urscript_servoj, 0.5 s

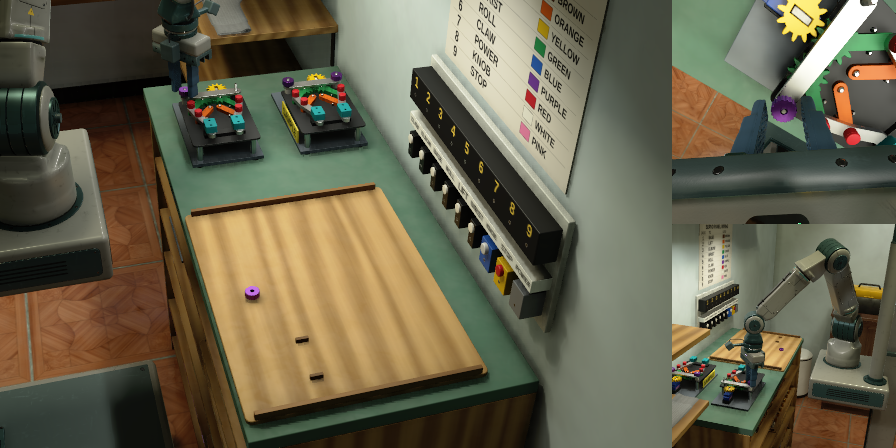R joints -76 33 -37 116 30 41 -20, 372 325 86, 0 0 -100, 65 -76 0, 31. Torso joints 480. Base. Camera 127 -1375 1038, 26 76 -60, 95 -30 3
servoj([-1.3287, 0.5788, -0.6533, 2.0160, 0.5294, 0.7183, -0.3574])
rq_move(182)
set_torso([0.480])
set_base([0.000, 0.000, 0.0000])

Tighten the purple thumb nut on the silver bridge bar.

servoj([-1.1029, 0.5117, -0.3639, 2.0138, 0.2848, 0.6638, -1.3242])
set_base([0.000, 0.000, -0.0003])
